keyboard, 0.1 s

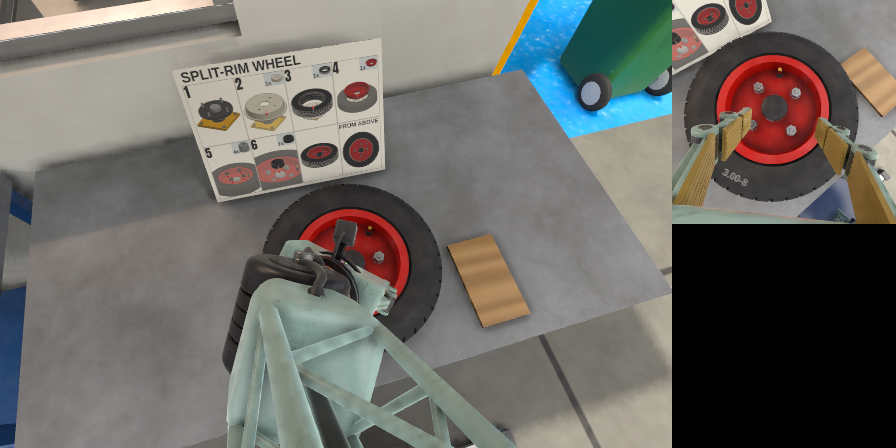R 35 595 182, 20 90 38, 88 0 -48, 100. Base. Camera 1575, 1 91 42, 100 -1 0

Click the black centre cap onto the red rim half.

> d1 r4 s6
